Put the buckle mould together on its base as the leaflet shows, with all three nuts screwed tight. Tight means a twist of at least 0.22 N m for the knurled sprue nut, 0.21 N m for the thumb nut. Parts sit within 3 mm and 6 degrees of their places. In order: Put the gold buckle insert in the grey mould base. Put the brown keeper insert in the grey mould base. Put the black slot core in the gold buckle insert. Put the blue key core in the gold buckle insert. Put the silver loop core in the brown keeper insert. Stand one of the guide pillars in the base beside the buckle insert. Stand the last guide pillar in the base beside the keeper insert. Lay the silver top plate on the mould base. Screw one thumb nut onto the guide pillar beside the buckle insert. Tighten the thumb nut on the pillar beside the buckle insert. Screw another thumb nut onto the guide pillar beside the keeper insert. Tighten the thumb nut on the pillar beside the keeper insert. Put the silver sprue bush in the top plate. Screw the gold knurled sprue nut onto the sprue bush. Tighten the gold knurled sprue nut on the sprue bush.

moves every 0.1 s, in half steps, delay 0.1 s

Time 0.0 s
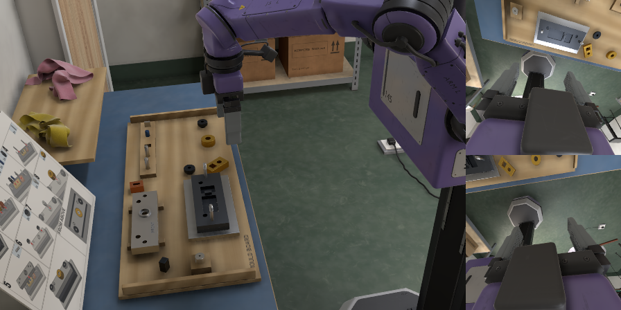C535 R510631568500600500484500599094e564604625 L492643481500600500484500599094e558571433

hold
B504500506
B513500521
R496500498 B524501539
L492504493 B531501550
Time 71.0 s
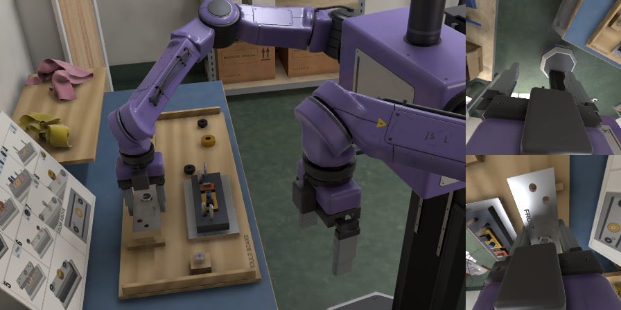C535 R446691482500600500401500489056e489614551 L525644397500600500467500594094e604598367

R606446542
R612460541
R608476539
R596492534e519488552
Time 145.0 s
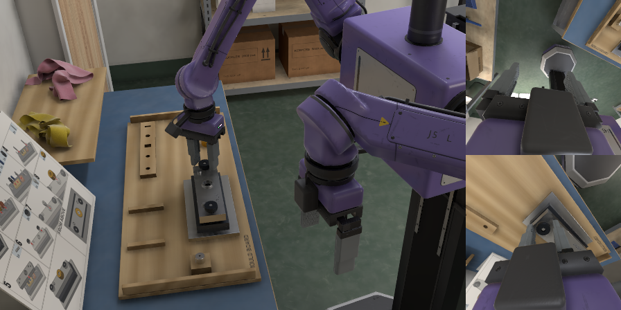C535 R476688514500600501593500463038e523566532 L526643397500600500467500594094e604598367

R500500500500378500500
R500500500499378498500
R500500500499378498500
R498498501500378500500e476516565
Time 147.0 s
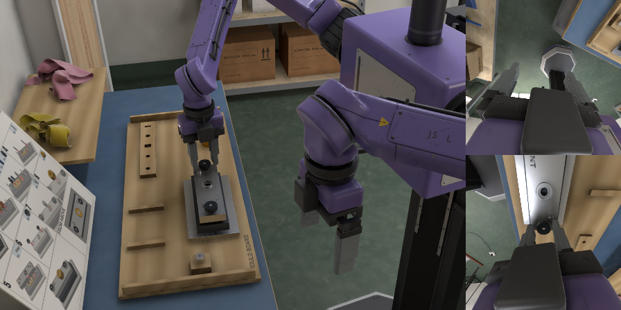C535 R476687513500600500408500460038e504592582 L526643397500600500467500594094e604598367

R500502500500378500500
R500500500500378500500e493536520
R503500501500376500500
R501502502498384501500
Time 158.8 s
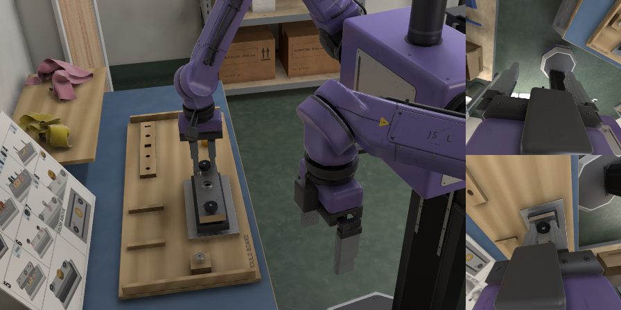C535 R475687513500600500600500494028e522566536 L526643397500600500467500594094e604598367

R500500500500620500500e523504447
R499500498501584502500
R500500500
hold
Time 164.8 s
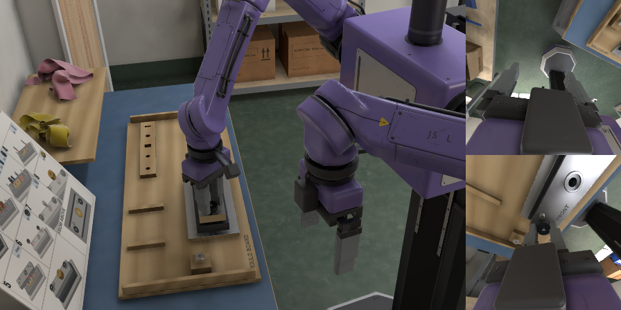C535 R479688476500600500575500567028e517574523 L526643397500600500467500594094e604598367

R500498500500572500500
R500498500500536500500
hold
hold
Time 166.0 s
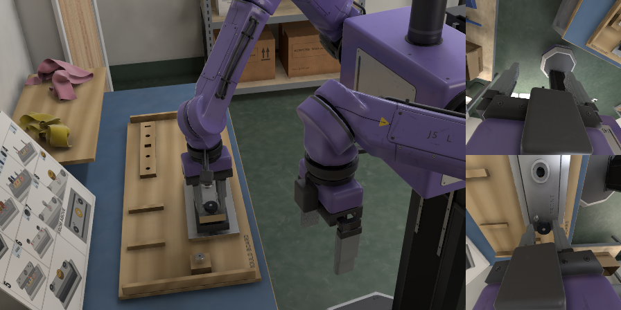C535 R479688476500600500597500523038e522574518 L526644397500600500467500594094e604598367

R492470458500484500500
R485480430500472500500e481524483
R478504406500464500500e457552474
R475524397500460500500e443572470
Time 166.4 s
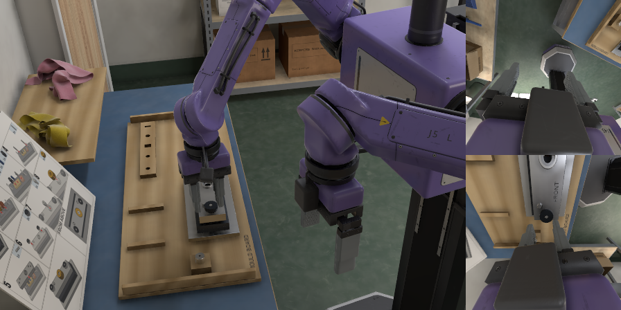C535 R478683469500600500595500532038e522574517 L526643397500600500467500594094e604598367

R477542409500466500500e445580469
R483550427498474501500e454578473
R490548455498484501500e465562483
R494542478e477542493
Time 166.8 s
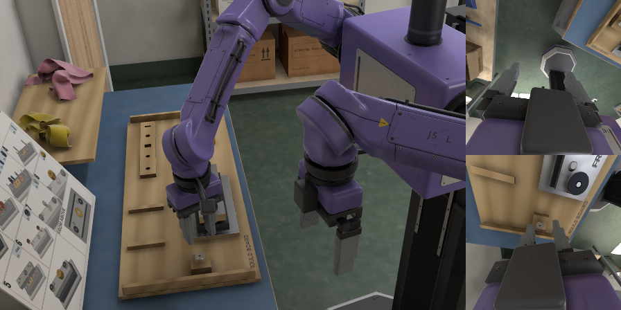C535 R474689452501600501585499552038e512588511 L526644397500600500467500594094e604598367

R499526494
hold
R500502500
hold
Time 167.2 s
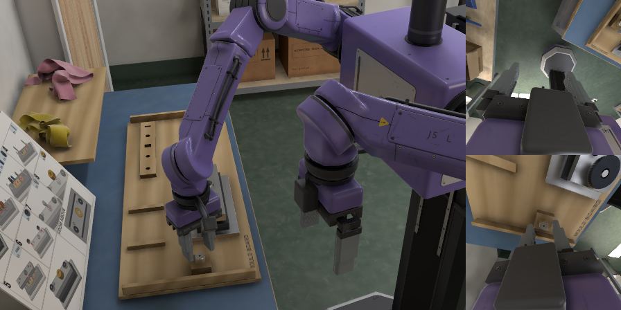C535 R473694449500600500584499555038e509594510 L526643397500600500467500594094e604598367

hold
R502504499
R502508496
R502512496
R502512499
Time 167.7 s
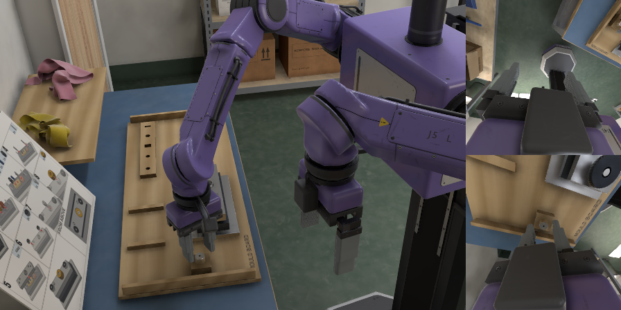C535 R474695449500600500584500555038e509594509 L526643397500600500467500594094e604598367

R501512502
R501512502
hold
R500504500
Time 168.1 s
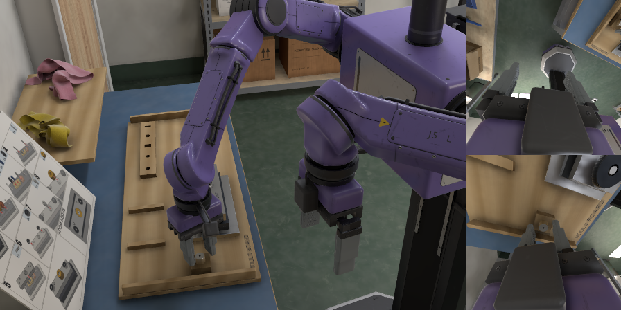C535 R474697449500600500584500555038e509595509 L526644397500600500467500594094e604598367

hold
hold
R500500500500500500462
hold
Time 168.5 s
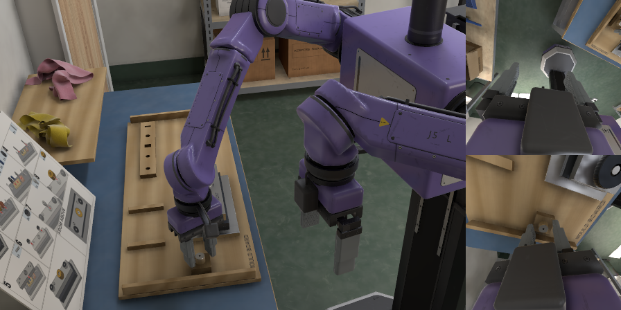C535 R474698449500600500584500555038e509596509 L526644397500600500467500594094e604598367

hold
hold
R500494500
R500488500
R500478500
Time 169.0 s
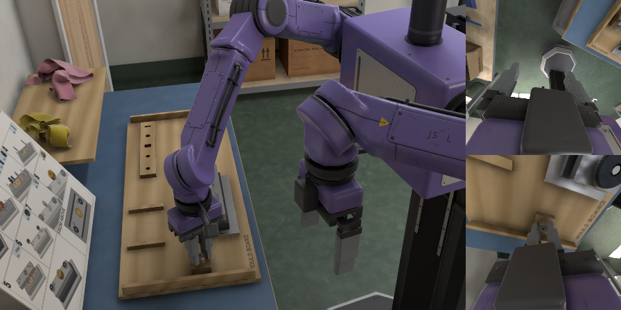C535 R474698449500600500584500555019e509596509 L526644397500600500467500594094e604598367

R500470500
R500470500
hold
hold
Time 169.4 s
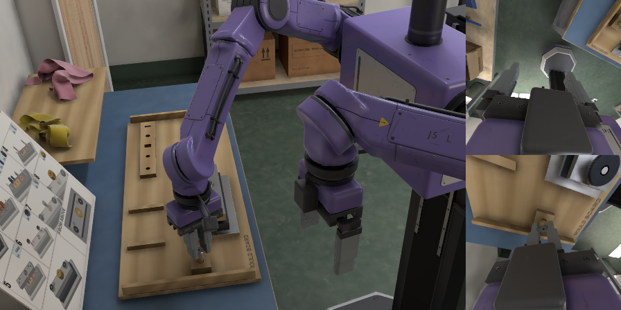C535 R474693449500600500584500555019e510593510 L526643397500600500467500594094e604598367

hold
hold
hold
R501480506
R501462513
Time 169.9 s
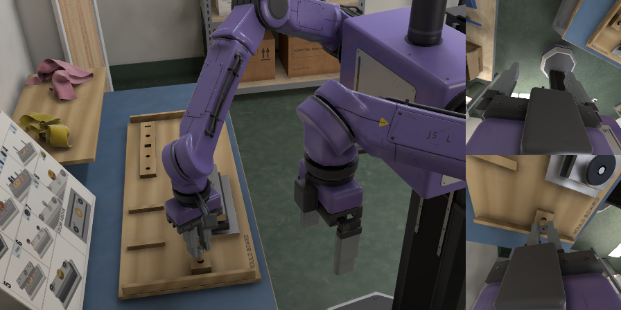C535 R474692449500600500584500555019e510593510 L526644397500600500467500594094e604598367

R502442536
R503434561e508438558
R506436589e510428580
R509444611e514430591
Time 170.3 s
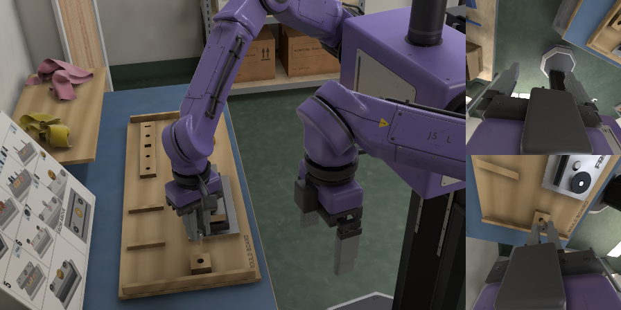C535 R474684454500600500584500555019e512585515 L526644397500600500467500594094e604598367

R512456623e519436596
R511466626e521444596
R511482626e519456593
R509496622e518468587
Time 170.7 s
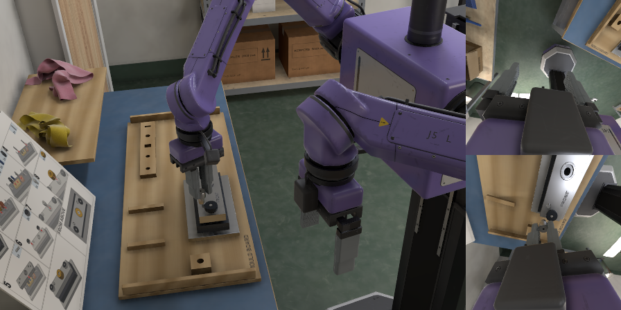C535 R475675475500600499584501555019e515572533 L526643397500600500467500594094e604598367

R510514608e513482569
R508528586e505492548
R505536553e494502522
R502538524
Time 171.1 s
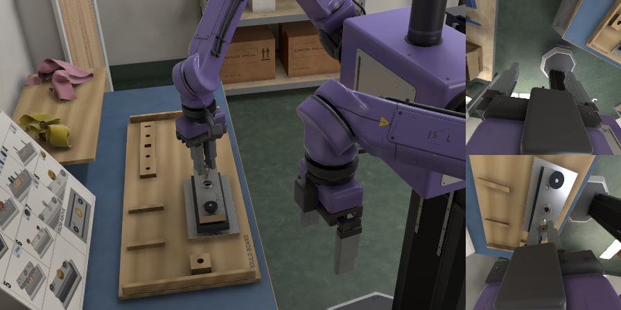C535 R477676495500600499584500555019e517568546 L526643397500600500467500594094e604598367

R500526507
hold
hold
hold
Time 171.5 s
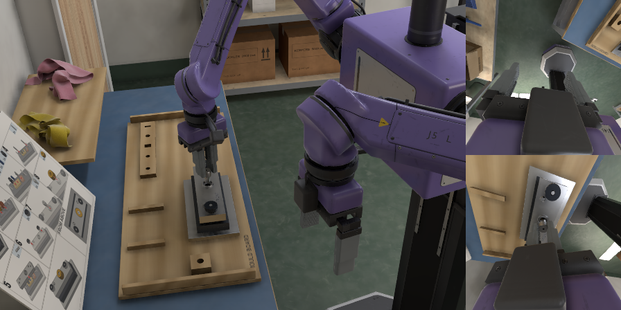C535 R477682498500600500584500555019e515569546 L526644397500600500467500594094e604598367

R502506499
R501514495
R500516496
R501514497
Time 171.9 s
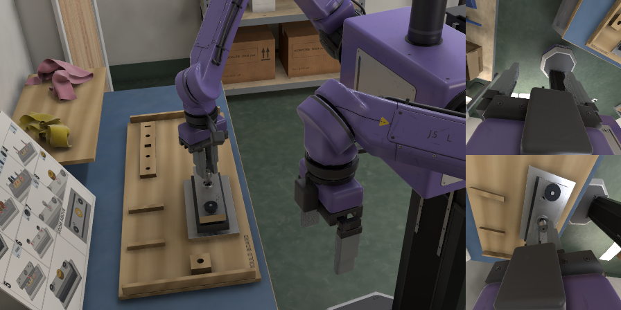C535 R477683498500600500584500555019e515570546 L526643397500600500467500594094e604598367

R501508502
hold
hold
hold
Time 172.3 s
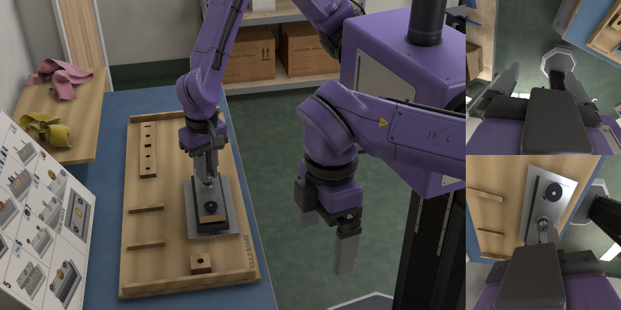C535 R477685498500600500584500555019e514570545 L526643397500600500467500594094e604598367

R502506499
R501512497
R499516498
R500516500
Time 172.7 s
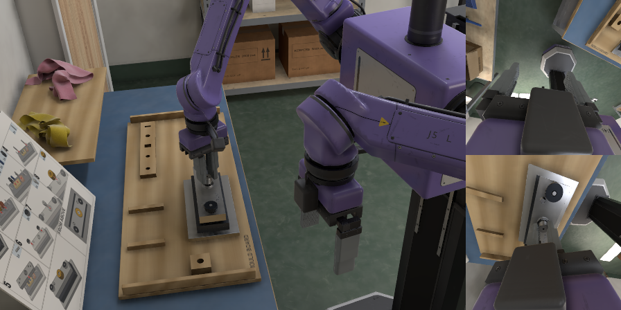C535 R477686498500600500584500555019e514571544 L526643397500600500467500594094e604598367

R500512500
R500510500
hold
hold
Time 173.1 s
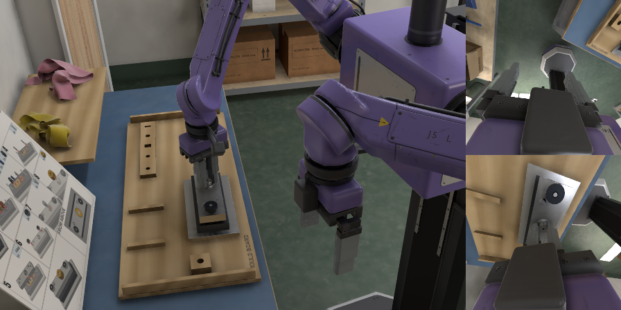C535 R477688498500600500584500555019e513572543 L526643397500600500467500594094e604598367

hold
hold
R500502500500500500514
R500502500500500500507
hold
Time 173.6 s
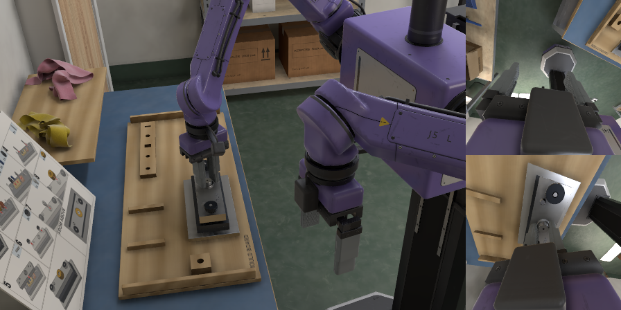C535 R477688498500600500584500555033e513572543 L526644397500600500467500594094e604598367

hold
R499492503500498500500
R500476504500496500500
R500462516500482500500
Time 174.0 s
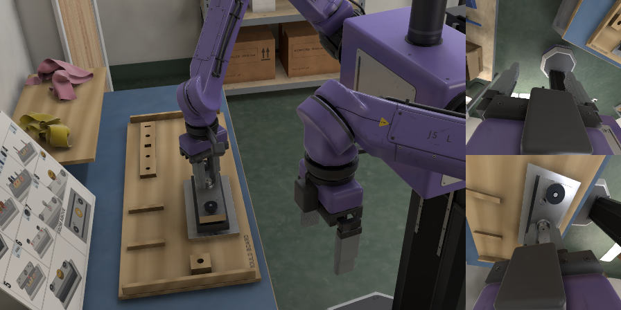C535 R477688498500600500584500555026e513572543 L526644397500600500467500594094e604598367

R500456539500458500500e511488570
R499464566500432500500e505498599
R497476585500410500500e501512620
R495486595500398500500e502526626
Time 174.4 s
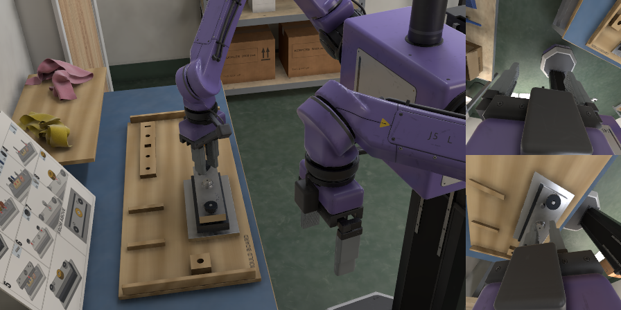C535 R477681504500600500569500573026e515570554 L526644397500600500467500594094e604598367

R495494598500394500500e507538630
R495500598502392499500e512548627
R497504599503390501500e519558623
R498510600503390501500e526568619
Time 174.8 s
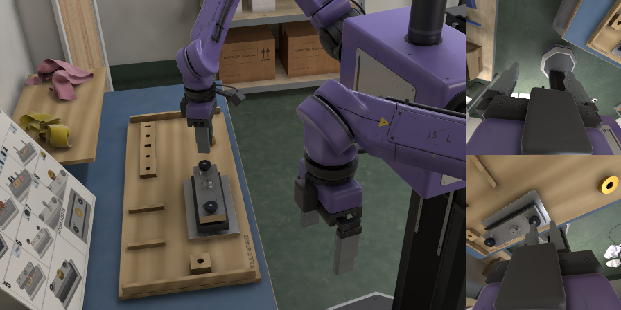C535 R476679521500600499510501600026e516576578 L526644397500600500467500594094e604598367

R499516602502392499500e535578616
R500518588502406499500e534574594
R499516561502434499500e525558562
R499510538503458501500e516534535
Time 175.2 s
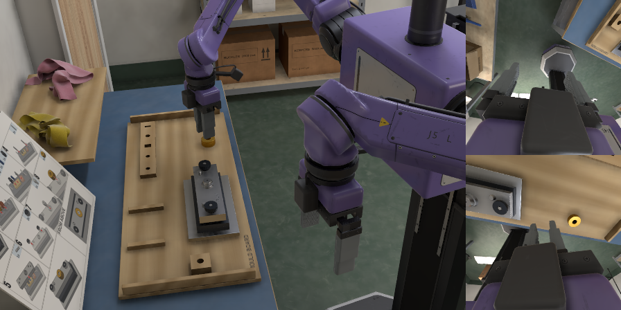C535 R476681539500600499445501584026e522590600 L526643397500600500467500594094e604598367

R499508526503470501500
R500508523503474501500
R499508526502474499500
R502510524501472497500e510506508
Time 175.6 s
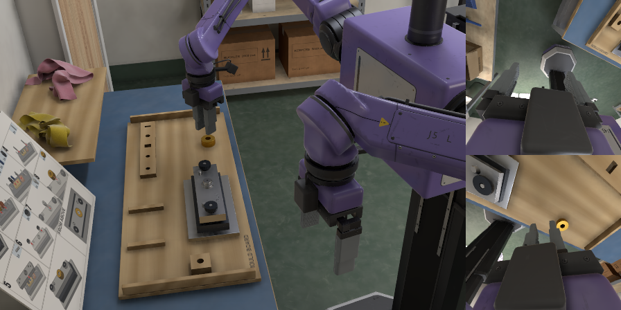C535 R476683545500600500427500568026e525596605 L526644397500600500467500594094e604598367

R504510523499472498500e511428459
R501516537500462500500e511386427
R495524559502442503500e512396426
R495538568501430502500e505448458
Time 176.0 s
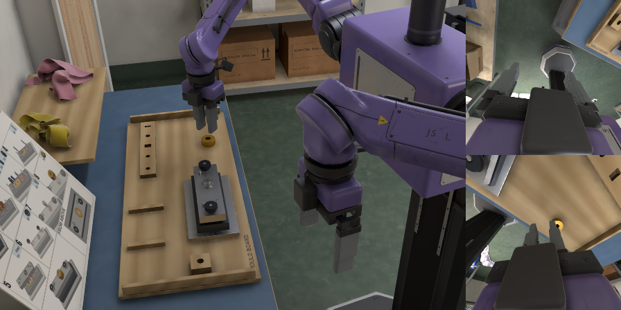C535 R476686550501600500415501553026e526587600 L526643397500600500467500594094e604598367

R495550563498434501500e492484479
R496552549498452501500e482498485
R498546529500474500500e476498479
R502532511e478496478
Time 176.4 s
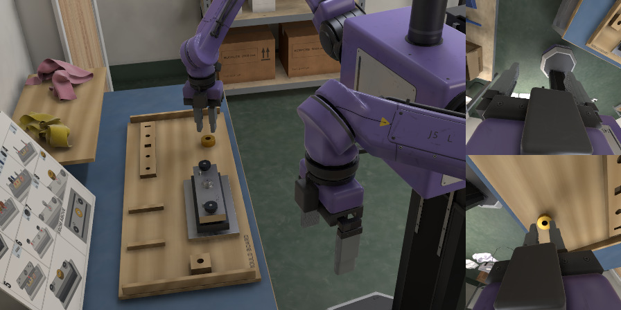C535 R475694561500600499401500516026e526580595 L526643397500600500467500594094e604598367

hold
R499504498501500502500
R500500500
hold
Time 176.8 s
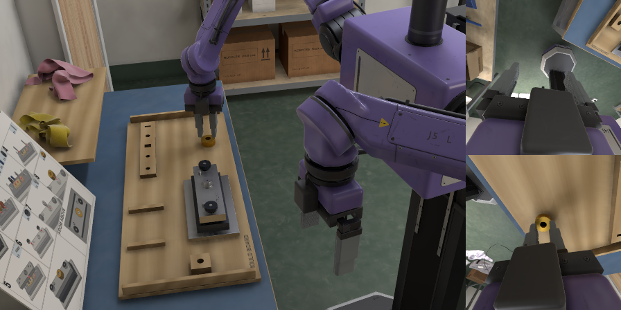C535 R475698562500600500401500512026e523580592 L526644397500600500467500594094e604598367

hold
R500498500500500500527
hold
R500500500
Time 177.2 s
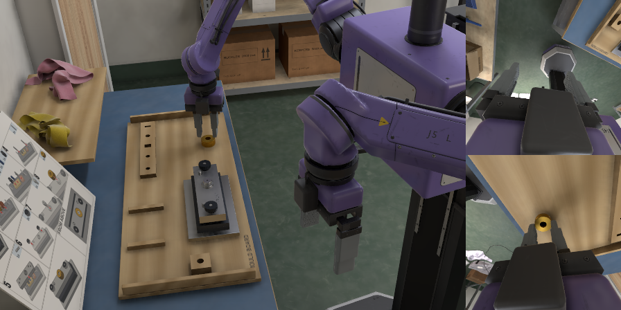C535 R475698562500600500401500512046e523580592 L526643397500600500467500594094e604598367

hold
R500504500
R500510500
R500516500
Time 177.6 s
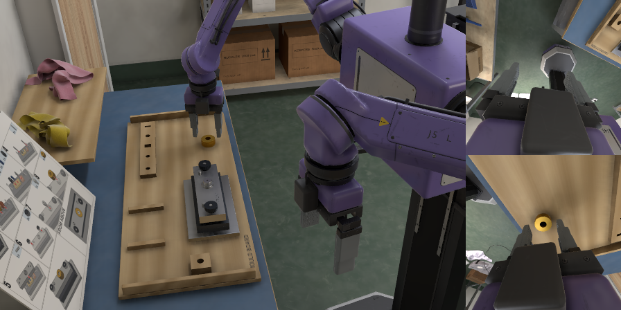C535 R475698562500600500401500512053e523580592 L526643397500600500467500594094e604598367

R500520500
R500522500
R500518500
R502512499
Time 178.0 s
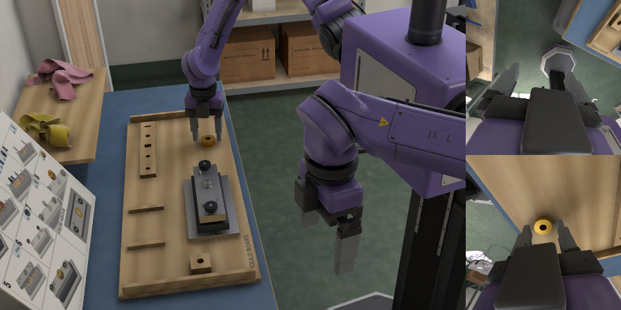C535 R475701562500600500401500512053e520581591 L526643397500600500467500594094e604598367

R502506499
hold
R500500500
hold
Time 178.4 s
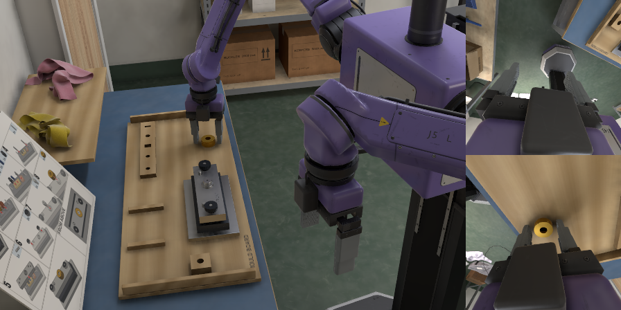C535 R475703562500600500401500512053e519582591 L526643397500600500467500594094e604598367

hold
R500500500500500500460
R500500500500500500460
R500500500500500500460
R500500500500500500490
R500496500500500500490
R500490500500500500490
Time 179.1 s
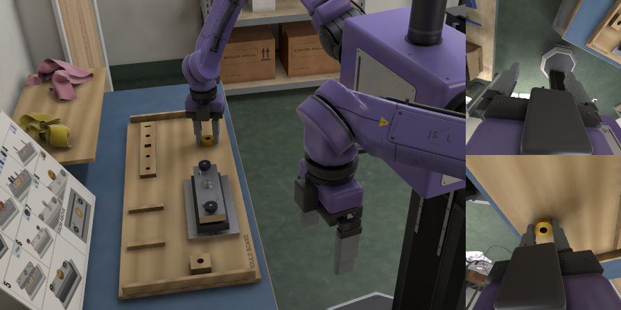C535 R475703562500600500401500512036e519582591 L526643397500600500467500594094e604598367

R500480500
R500472500
R500474500
hold
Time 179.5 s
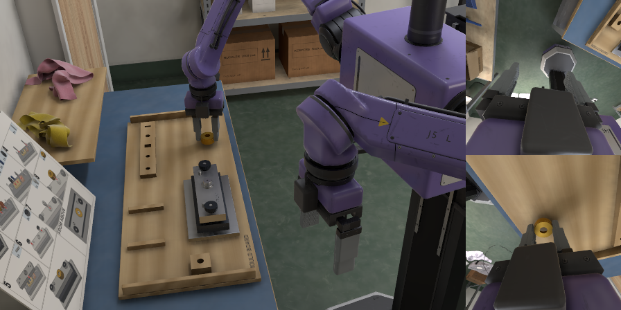C535 R475700562500600500401500512036e521581591 L526643397500600500467500594094e604598367

hold
hold
R498482497500494500500
R500462488500484500500
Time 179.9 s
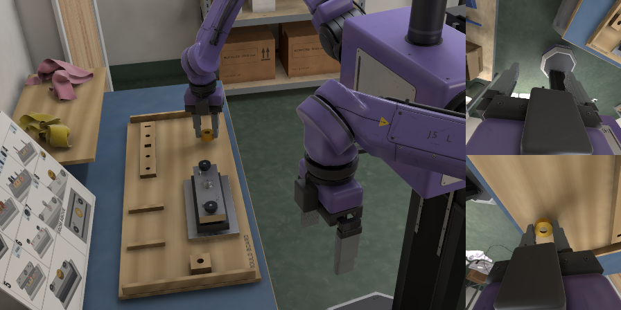C535 R475698562500600500401500512036e522580591 L526643397500600500467500594094e604598367

R501444469500462500500e529492513
R504440451500440500500e523498516
R503444433500416500500e510508517
R504452424500400500500e496516516
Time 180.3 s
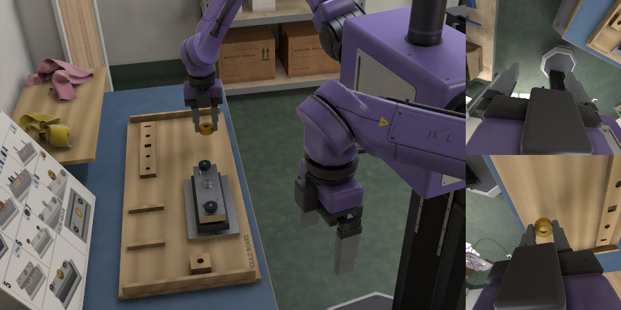C535 R475690557500600500400500490036e527578593 L526643397500600500467500594094e604598367

R502460420500392500500e484524512
R503466417499390498500e474528506
R503470417499390498500
R503474417497388499500
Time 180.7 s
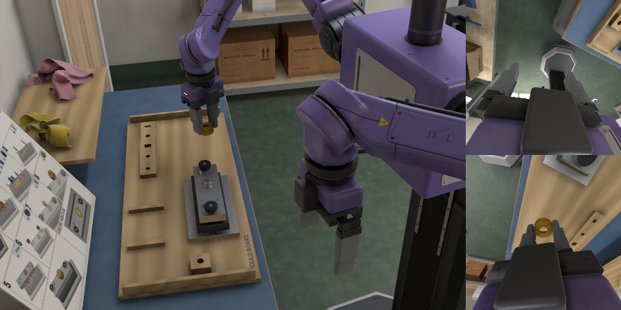C535 R476682543500600501428501431036e524582595 L526644397500600500467500594094e604598367

R503478417498388501500
R504484416498388501500
R503488415498390501500
R502492413497390499500
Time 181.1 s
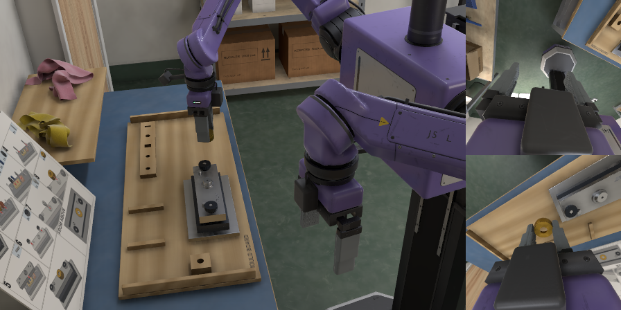C535 R477677528500600501491501400036e517585591 L526643397500600500467500594094e604598367

R502496413499388498500e449522456
R503502415499390498500
R504506419497394499500
R502510425497402499500
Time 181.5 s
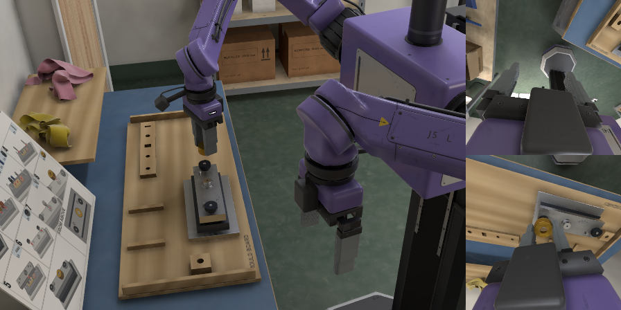C535 R477677512500600501558501419036e508588582 L526643397500600500467500594094e604598367

R501518434498416501500
R501528446498432501500
R499536466498456501500
R500536484
